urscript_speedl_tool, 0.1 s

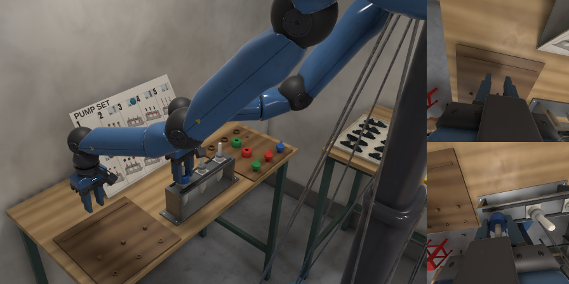R -73 769 975, 0 100 0, 65 0 76, 38. L -329 823 896, 0 100 0, 66 0 76, 30. Base. Camera 1710, 1 55 83, 100 -2 0

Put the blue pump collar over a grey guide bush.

speedl(in_tool([-0.004, -0.002, 0.021, 0.00, 0.00, 0.00]), a=5) # right
rq_move(166) # right
speedl(in_tool([0.000, 0.000, 0.000, 0.00, 0.00, 0.00]), a=5) # left
rq_move(175) # left
set_base([0.000, 0.000, 0.00])
